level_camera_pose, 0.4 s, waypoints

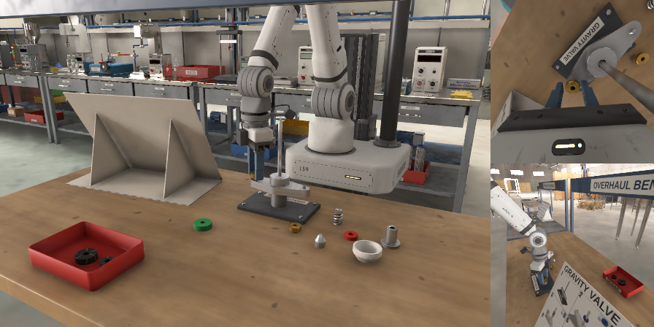R 23 335 944, 0 100 0, 33 0 -94, 35. Base. Camera 420, 0 31 95, 100 1 0
R506584486500600500533500406035 B500500500

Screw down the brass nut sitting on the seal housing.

R506584486500600500533500406000
